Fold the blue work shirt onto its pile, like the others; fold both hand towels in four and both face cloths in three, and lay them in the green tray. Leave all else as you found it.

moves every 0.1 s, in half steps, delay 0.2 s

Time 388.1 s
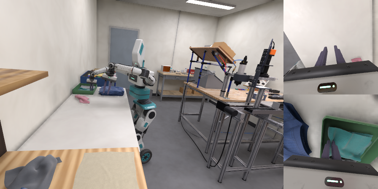C517 R334655742488597521402492482009e403570768 L423607574480598495402480500030e510549561

R500500500500500500513
hold
hold
hold
hold
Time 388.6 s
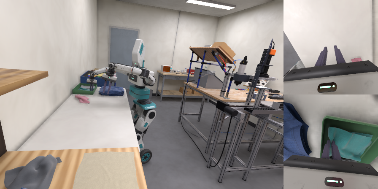C517 R334654742487597521402491482009e403570768 L423607574480598495402480500030e510549561

hold
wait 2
R500490500
R500472502498502500500
R500450500
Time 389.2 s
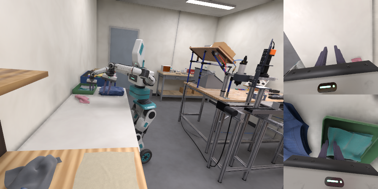C517 R334654742488597521402492482022e403569768 L423607574480598495402480500030e510549561

R502434498e511470508
R505424495500500502500
R505424491498498502500
R508426487497498504500
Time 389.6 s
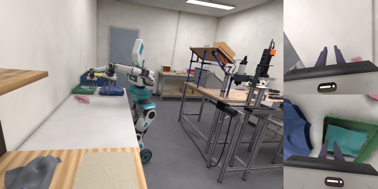C517 R334642742488597520402491483022e405564770 L423607574480598495402480500030e510549561

R511426483495496503500
R513428478495494505500
R516434470493494505500
R519438464491492505500
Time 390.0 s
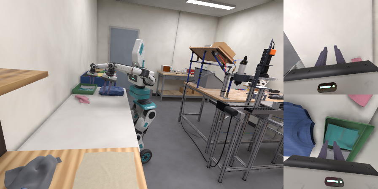C517 R336625739484597517403487481022e408560773 L423607574480598495402480500030e510549561

R520440458491492507500
R520448462493494505500
R516464470495494503500
R509480481
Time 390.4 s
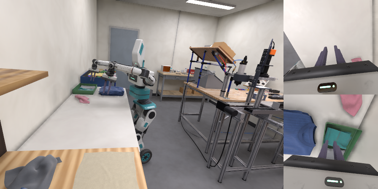C517 R341612730478597510405481476022e410557775 L423607574480598495402480500030e510549561

R503492492
hold
hold
hold
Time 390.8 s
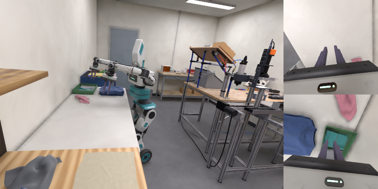C517 R342608727477597508406480474022e410556774 L423607574480598495402480500030e510549561

R503510480496504499508
R506520456492510497500e489494480
R510530435491514495500e483490467
R509536425491516495500
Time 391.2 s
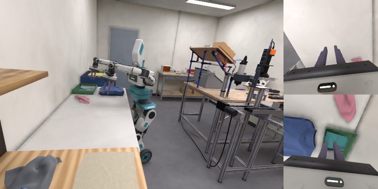C517 R343610722478597506404480478022e409556772 L423606574480598495402480500030e510549561

R510542421489518494500
R508544420487518494500
R507544424489518494500
R505546426491518495500
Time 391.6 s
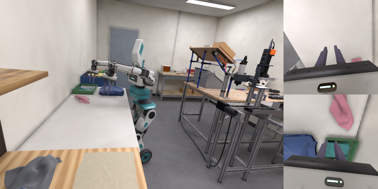C517 R345619705484599501402484493030e404556763 L423607574480598495402480500030e510549561

R505550426493518495500
R502552430497518495500
R502554434499518494500
R501556436501518494500e484514429
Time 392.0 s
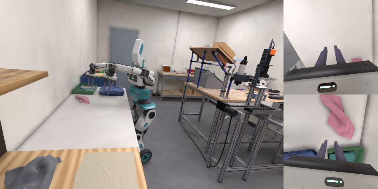C517 R346630689488599499401488508030e399559751 L423607574480598495402480500030e510549561

R499558437501518496500
R498556441501518496500
R499546453499514496500
R498532469498510498500
